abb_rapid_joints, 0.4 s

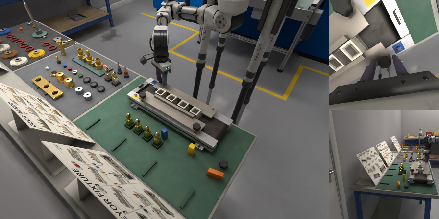R joints 102 82 -94 138 82 -93 57, 512 -171 100, 0 0 -100, -36 -93 0, 46. Torso joints 684. Base. Camera 1120 324 715, -54 -42 -73, -61 79 0
MoveAbsJ [101.7,82.4,-94.2,137.9,82.0,-92.8,57.2], vmax, fine, tool0;
g_MoveTo 46.4;
Set_torso [683.6];
Set_base [0.0,0.0,0.0];

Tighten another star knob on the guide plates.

MoveAbsJ [101.2,85.8,-94.7,138.0,83.8,-90.1,7.6], vmax, fine, tool0;
Set_torso [679.8];
Set_base [-0.1,-0.1,0.0];
